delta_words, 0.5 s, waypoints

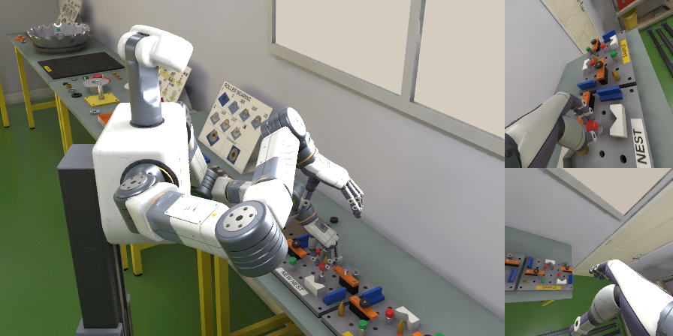R 164 672 1152, 0 100 0, 100 0 0, 96, tips 15 -12 123, 21 106 124, 4 106 125, -13 107 122, -28 104 102. L 201 1060 1488, 1 100 -1, -87 1 50, 16, tips 15 -32 124, 23 -62 125, 7 -63 125, -10 -43 56, -22 -42 51. Base. Camera 1126, 0 44 90, 100 1 0

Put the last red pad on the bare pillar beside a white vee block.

R right 0t500500500 L down 3 tipaway 0 close 15t501490497i499503499m500506498r500500499l501501501 B500500500
